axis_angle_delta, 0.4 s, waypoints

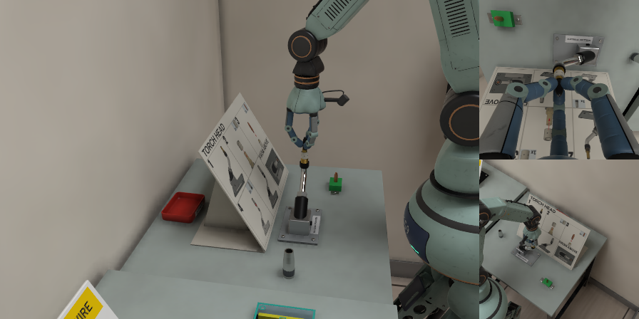R 307 -160 217, 1 0 -100, 65 76 0, 6, tips 0 -11 146, 9 6 146, -9 5 147. Base. Camera 466 945 722, 1 -90 -44, -100 1 -4

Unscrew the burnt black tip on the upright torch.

position: 0.0 0.0 0.0; rotation: 0.00 0.00 1.00 55.3; gripper: 0.0; thumb: 0.0 0.7 -0.4; index: -1.1 -0.7 -0.7; middle: 1.2 -0.6 -0.7
base: 0.0 0.0 0.0
